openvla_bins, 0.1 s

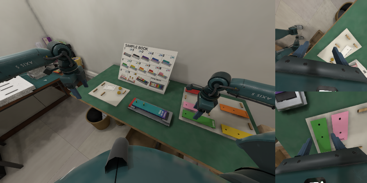R 318 112 501, 0 73 69, 44 -61 65, 65. L -297 -4 494, 0 73 69, -1 -69 73, 80. Base. Camera 1366, 0 -73 -68

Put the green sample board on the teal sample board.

128 130 129 128 128 128 150 128 128 128 128 128 128 186 128 128 128
